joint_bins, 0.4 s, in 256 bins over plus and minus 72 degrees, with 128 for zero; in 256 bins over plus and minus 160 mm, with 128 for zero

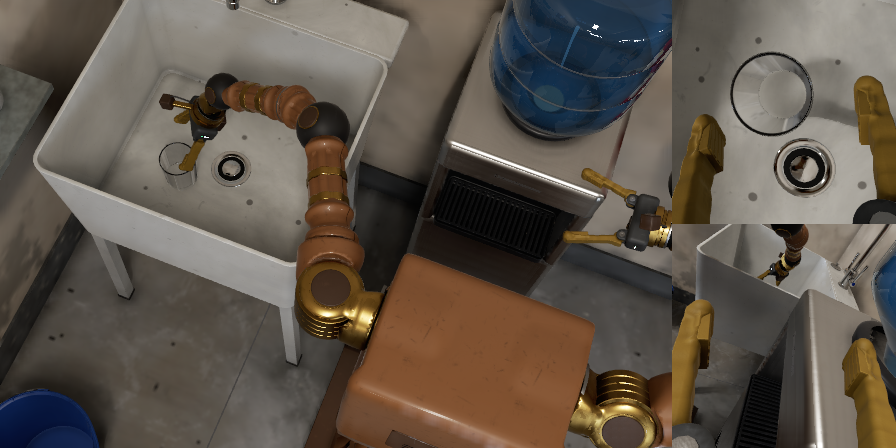R joints 140 58 33 127 27 -36 55, 363 -92 486, 0 98 -19, 98 3 18, 100. L joints 88 19 -51 62 -137 40 -116, 371 683 135, -24 39 -89, 86 50 -1, 100. Torso joints 297. Camera -394 130 1877, 38 10 -92, 36 -93 5

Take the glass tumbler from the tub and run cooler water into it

128 128 128 128 128 128 128 255 126 125 126 129 129 131 136 255 128
